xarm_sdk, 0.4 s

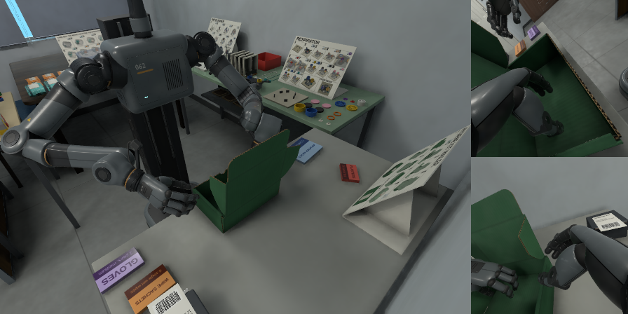R 544 -165 948, 20 82 -53, 98 -22 3, 40, tips 16 19 124, 26 75 125, 6 75 125, -15 75 121. L 546 50 843, -1 7 -100, -8 99 7, 66, tips 16 -7 123, 27 -86 125, 6 -92 125, -16 -85 121. Base. Camera 1012 -360 1458, -62 48 -62, 64 77 -4
right.set_servo_cartesian([544.0, -164.6, 948.5, 176.4, -58.1, 80.4])
right.set_gripper_position(352)
right.move_thumb(16.4, 19.1, 123.8)
right.move_index(26.1, 75.3, 125.4)
right.move_middle(5.6, 75.3, 124.8)
right.move_ring(-15.1, 75.4, 121.1)
left.set_servo_cartesian([546.3, 49.7, 842.7, 175.8, -0.2, -175.2])
left.set_gripper_position(580)
left.move_thumb(16.4, -7.2, 123.5)
left.move_index(27.2, -86.3, 124.9)
left.move_middle(5.6, -92.1, 124.6)
left.move_ring(-16.0, -85.4, 120.7)
base.move(0.0, 0.0, 0.0)

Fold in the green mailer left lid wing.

right.set_servo_cartesian([518.7, -180.4, 935.3, 176.3, -47.4, 93.9])
right.set_gripper_position(607)
right.move_thumb(16.4, 4.8, 123.8)
right.move_index(27.1, 88.5, 125.4)
right.move_middle(5.6, 89.0, 124.8)
right.move_ring(-16.1, 88.6, 121.1)
left.set_servo_cartesian([538.6, 91.0, 909.5, 180.1, -0.1, -178.2])
left.set_gripper_position(360)
left.move_thumb(16.4, -17.8, 123.5)
left.move_index(26.2, -73.9, 124.9)
left.move_middle(5.6, -74.4, 124.5)
left.move_ring(-15.1, -73.1, 120.8)
